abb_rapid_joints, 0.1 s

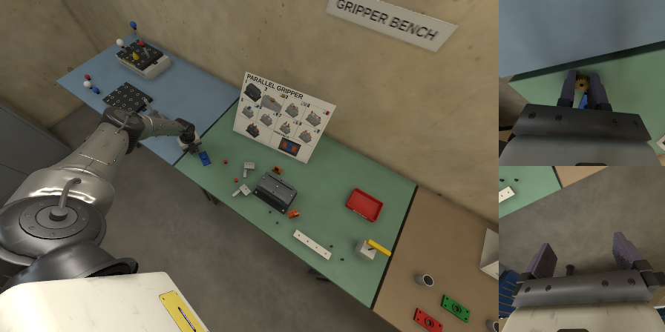R joints -32 104 7 120 88 -62 35, 368 -456 366, 0 0 -100, 0 -100 0, 94. L joints 38 55 -92 46 -76 38 -121, 375 612 15, 0 0 -100, 97 -26 0, 22. Torso joints 631. Base. Head 45 64. Camera 204 44 899, 31 31 -90, 71 -71 0
T_ROB_R: MoveAbsJ [-31.7,103.7,7.2,120.2,87.7,-62.4,35.4], vmax, fine, tool0;
T_ROB_R: g_MoveTo 94.0;
T_ROB_L: MoveAbsJ [38.3,55.5,-92.4,45.6,-75.5,37.7,-121.4], vmax, fine, tool0;
T_ROB_L: g_MoveTo 22.0;
Set_torso [630.8];
Set_base [0.0,0.0,0.0];
Set_head [44.9,64.1];

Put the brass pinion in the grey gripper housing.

T_ROB_R: MoveAbsJ [-31.9,103.8,7.3,120.2,87.7,-62.3,35.5], vmax, fine, tool0;
T_ROB_L: MoveAbsJ [39.1,56.8,-93.0,47.9,-76.5,37.7,-119.8], vmax, fine, tool0;
T_ROB_L: g_MoveTo 11.2;
